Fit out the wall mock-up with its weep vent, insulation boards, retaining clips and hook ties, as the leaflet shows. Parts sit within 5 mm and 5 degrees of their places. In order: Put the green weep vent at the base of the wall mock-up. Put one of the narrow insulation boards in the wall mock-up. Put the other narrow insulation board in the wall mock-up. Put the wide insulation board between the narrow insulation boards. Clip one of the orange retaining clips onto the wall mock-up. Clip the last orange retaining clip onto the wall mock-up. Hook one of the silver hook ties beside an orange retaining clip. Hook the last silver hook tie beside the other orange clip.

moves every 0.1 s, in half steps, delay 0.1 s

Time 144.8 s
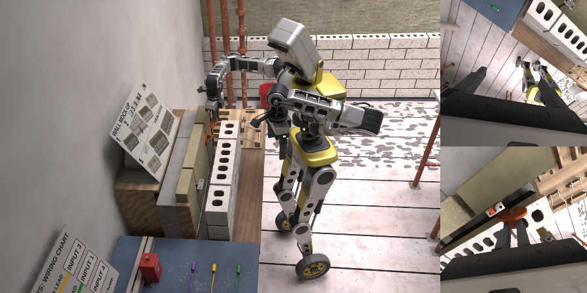C541 R473783625499600501544499590013e492743692 L533725508500600500478500597110e601689493

R484498438498504501500
R488498455
R491498471500502500500
R495500485
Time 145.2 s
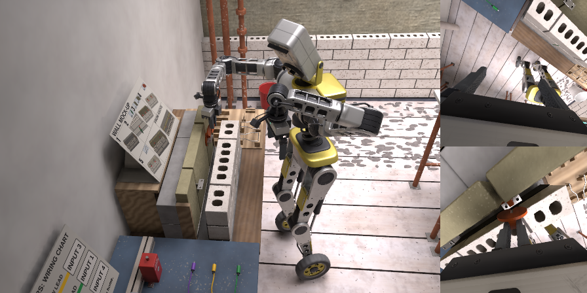C541 R471783615499600501546500589013e488741684 L533725508500600500478500597110e600690493

hold
hold
hold
B496500500
B483500500
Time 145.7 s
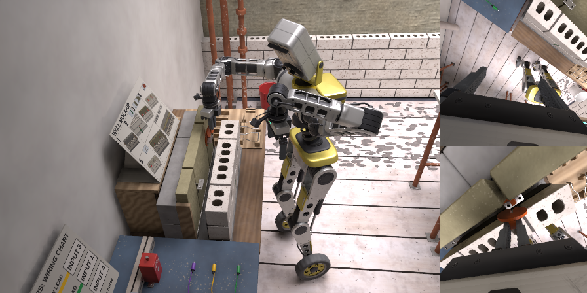C541 R470783614499600501546500589013e488741682 L533725508500600500478500597110e600690493

B469500500
R507496502 B463500501
B468500501
B482500500
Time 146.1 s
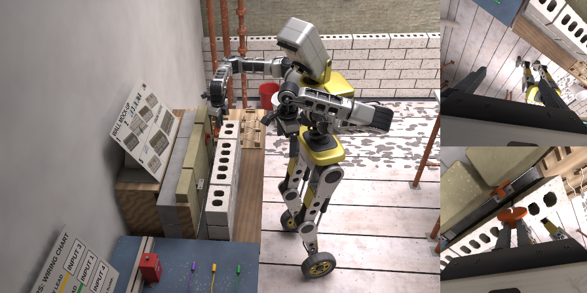C541 R481783616499600501546500589013e498741684 L544725511500600500478500597110e611690495

B496500505
B502500517
B502500532
R503498497 L504500499 B500500545
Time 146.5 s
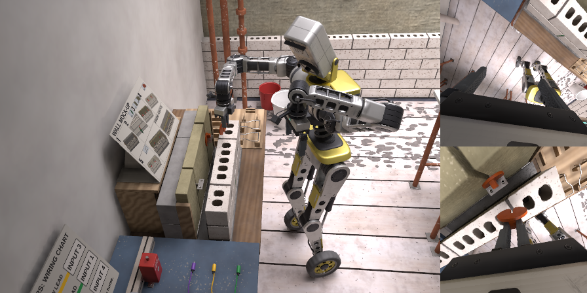C541 R485783615499600501544500590013e501741683 L550725511500600500475500597110e618690497

B500500556
L502500499 B500500565
R499500498 B500500570
B499500570
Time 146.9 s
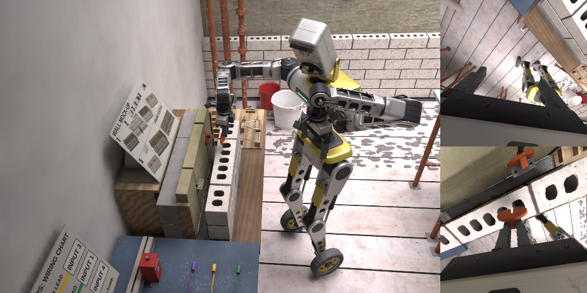C541 R486783593499600501526499596013e487741660 L570725503500600500457500590110e642690504

L503500500 B499500567
B500500562
B500500553
L497500500 B500500541
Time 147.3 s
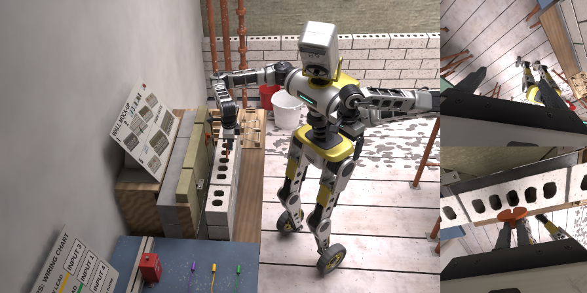C541 R492783571499600501506499600013e479741638 L592725500500600500440500580110e662690515

B500500527
R500500503 B500500513
L496500501
hold
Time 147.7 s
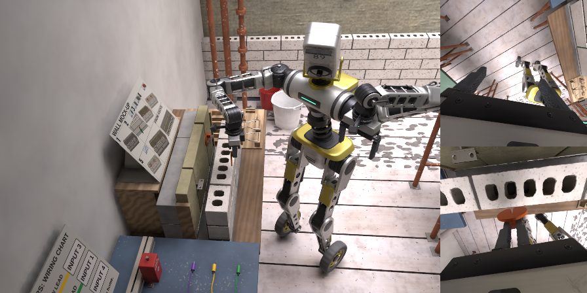C541 R495783564498600501499499600013e478741632 L600725500500600500435500576110e666690518

R498500501
hold
hold
R492500491
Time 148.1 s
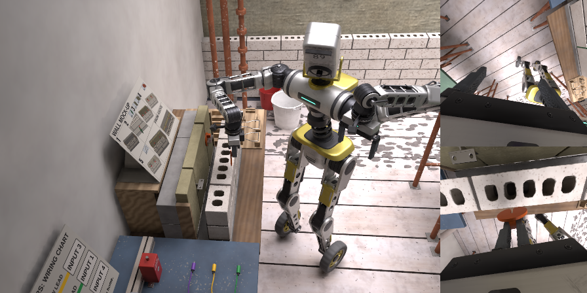C541 R495783564499600500500500600013e478741633 L599725500500600500435500576110e666690518

R483502480500502500500
R470502468500504500500
R458500460500506500500
R448500455498506501500
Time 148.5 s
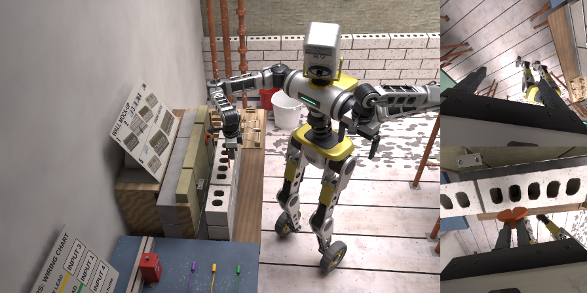C541 R490783559499600501502499600013e479740627 L599725500500600500435500576110e666690518

R441502453498506501500
R437504457498508501500
R432506461498508501500
R427508467498508501500
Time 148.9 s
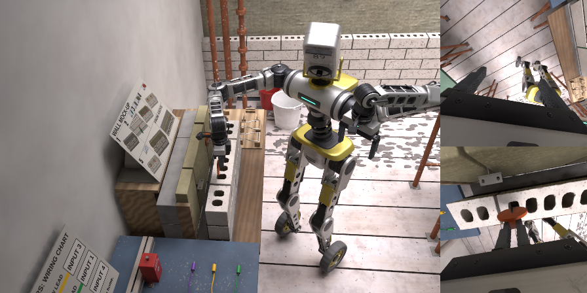C541 R477784549499600500507500600013e481739619 L599725500500600500435500576110e666690518

R428510474498506501500
R433514480498504501500
R441518487500504503500
R457518492
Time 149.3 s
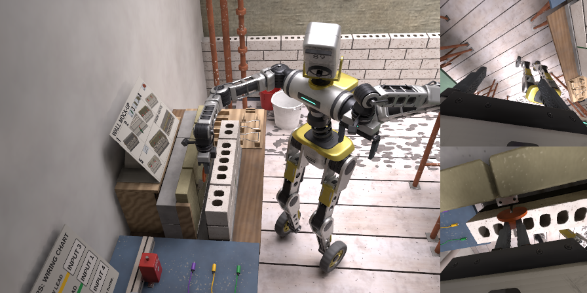C541 R464786544499600500511500599013e484739613 L599725500500600500435500576110e666690518

R471514496
R486508499500500500500
hold
hold
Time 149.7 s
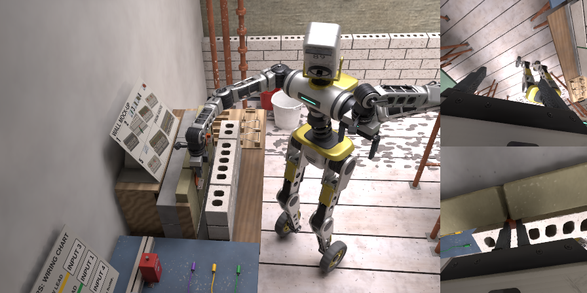C541 R457789543498600500512500599013e486739609 L599725500500600500435500576110e666690518

R498500501
R496502501
R493504501
R493504501
R496502501
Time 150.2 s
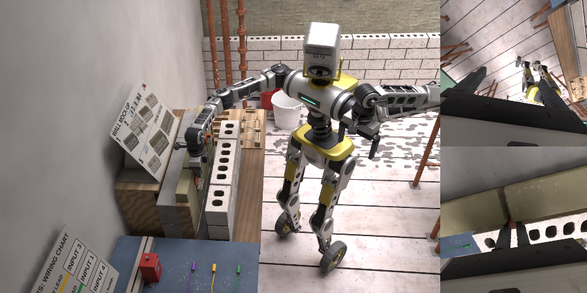C541 R456789543499600500512500599013e486739608 L599725500500600500435500576110e666690518

R496502501
hold
R496502501
hold
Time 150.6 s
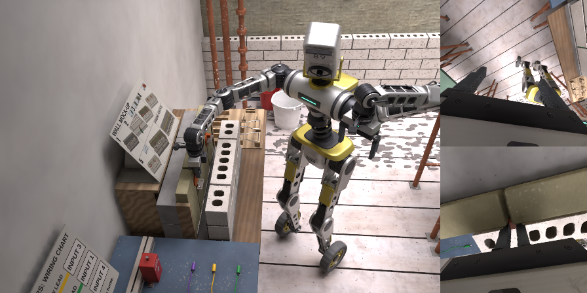C541 R455790543499600500512500599013e486739608 L599725500500600500435500576110e666690518

hold
R496504501
R498508501
R498512501
R498514501
R498514501
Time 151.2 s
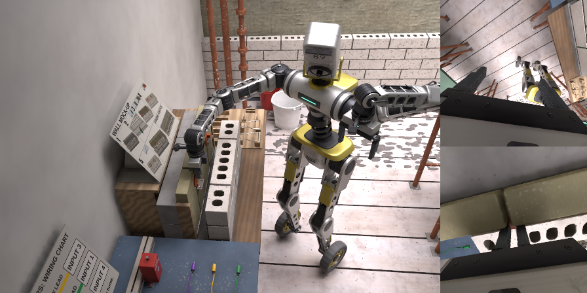C541 R455791543499600500512500599013e486740608 L599725500500600500435500576110e666690518

R498516501
R498518501
R498518501
R498518501
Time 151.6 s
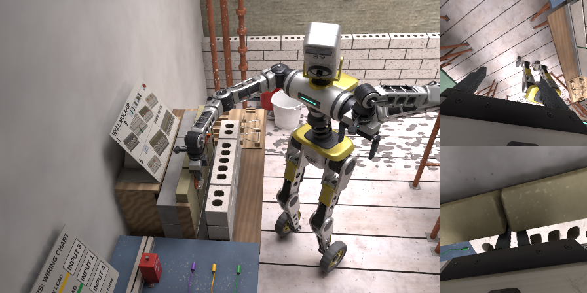C541 R455795543499600500512500599013e486742609 L599725500500600500435500576110e666690518

R498518501
R498516501
R498514501
R498512501
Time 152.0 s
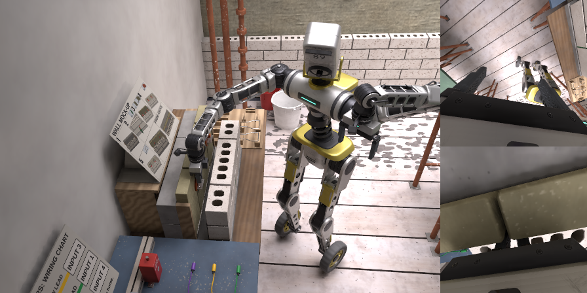C541 R455799543499600500512500599013e486744609 L599725500500600500435500576110e666690518

R498508501
hold
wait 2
R498502501
R498504501
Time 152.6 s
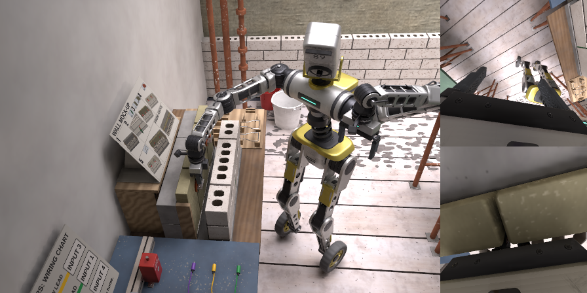C541 R455799543499600500512500599013e486744609 L599725500500600500435500576110e666690518

R498506501
R498506501
R498506501
R498508501
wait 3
R498506501500500500517
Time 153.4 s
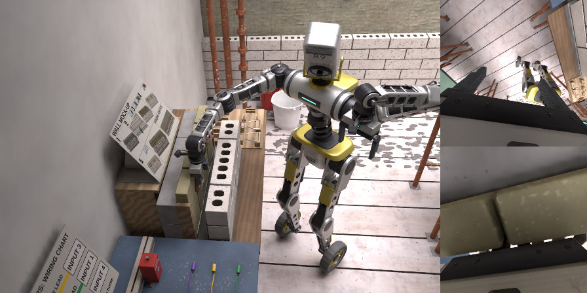C541 R455800543499600500512500599013e486744609 L599725500500600500435500576110e666690518

R498504501
hold
hold
hold
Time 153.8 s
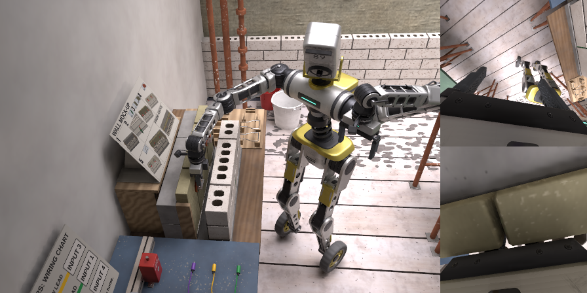C541 R455800543498600500512500599030e486744609 L599725500500600500435500576110e666690518

R500490500
R503478500
R509460498500500497500
R517448499500498497500
R536448499499496498500
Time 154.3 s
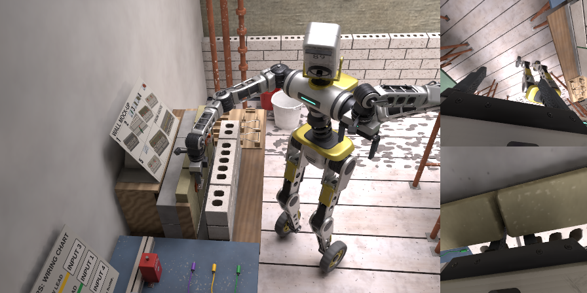C541 R456795543499600500512500599030e486742609 L599725500500600500435500576110e666690518

R551456504500494500500
R560464509502492499500
R563472512500492497500
R560482515500492497500
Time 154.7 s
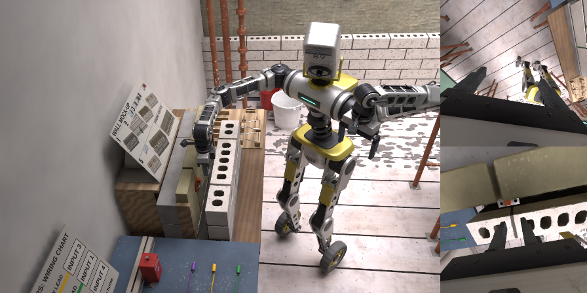C541 R468785545499600500507500600030e483738615 L599725500500600500435500576110e666690518

R554488517500492497500
R540496513
R525500508500498500500
R513502502500498500500
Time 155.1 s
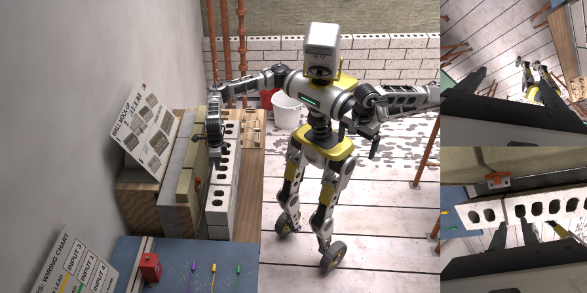C541 R478782548500600500503500600030e481739619 L599725500500600500435500576110e666690518

hold
hold
R500500500
B500500499
B500500489
